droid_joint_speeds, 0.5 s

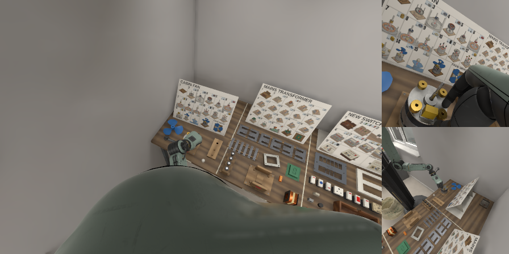R joints 9 -5 98 -34 -63 61, 527 -162 106, 14 -6 -99, 49 -87 12, 14, tips 20 33 149, 20 80 150, 8 52 87, -13 48 79. Torso joints 834. Base. Head -17 57. Camera 96 -21 1001, 52 -16 -84, -30 -95 0

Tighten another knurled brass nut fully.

[0.20, -0.07, 0.06, 0.41, 0.31, -0.69, 0.94, -0.001, 0.011, 0.000, 0.000, -0.007, -0.001, 0.000, 0.000, 0.002, 0.000, 0.000, 0.000, 0.000, 0.000, 0.000, 0.000, 0.00, 0.00]
